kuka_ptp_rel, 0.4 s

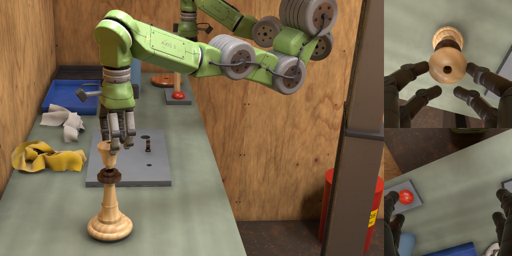R joints 4 -12 97 33 106 164 12, 504 -225 217, 0 0 -100, 0 100 0, 126, tips 18 -74 147, 18 74 147, -18 74 147, -18 -74 147. L joints 45 26 71 15 58 -145 140, 461 576 234, 0 1 -100, 60 -80 0, 46, tips 18 30 147, 18 -32 147, -18 -16 144, -18 16 143. Torso joints 755. Base. Camera 47 1624 735, 21 -90 -38, -97 -24 4

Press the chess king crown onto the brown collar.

L: PTP_REL {A1 0.14, A2 -0.16, A3 -0.62, A4 0.23, A5 -0.16, A6 0.70, A7 -0.56}
L: GRIP(31.8)
